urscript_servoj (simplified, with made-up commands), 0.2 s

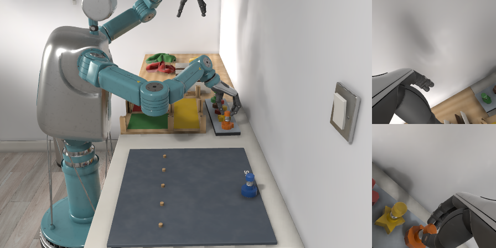R joints 85 57 -66 107 49 -81 61, 606 -312 85, 2 -1 -100, 97 -26 3, 18, tips 15 30 124, 21 63 125, 4 64 125. L joints 127 12 -55 73 65 -115 51, 562 81 413, 0 0 -100, -100 0 0, 96, tips 15 12 123, 21 -106 124, 4 -106 125. Torso joints 184. Base. Camera 103 -1614 652, 23 88 -41, 97 -25 0
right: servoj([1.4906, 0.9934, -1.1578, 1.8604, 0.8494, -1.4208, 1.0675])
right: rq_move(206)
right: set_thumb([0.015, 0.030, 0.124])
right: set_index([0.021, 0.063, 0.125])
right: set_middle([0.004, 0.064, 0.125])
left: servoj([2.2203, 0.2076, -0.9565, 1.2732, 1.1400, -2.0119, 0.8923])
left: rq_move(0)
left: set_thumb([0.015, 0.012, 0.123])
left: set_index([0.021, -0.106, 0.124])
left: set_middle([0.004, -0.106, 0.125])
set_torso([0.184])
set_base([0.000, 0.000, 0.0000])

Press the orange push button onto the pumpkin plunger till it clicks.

right: servoj([1.4867, 1.0044, -1.1544, 1.8642, 0.8644, -1.3944, 1.0297])
right: rq_move(246)
right: set_thumb([0.016, 0.036, 0.123])
right: set_index([0.021, 0.059, 0.124])
right: set_middle([0.004, 0.062, 0.124])
set_base([0.000, 0.000, -0.0001])
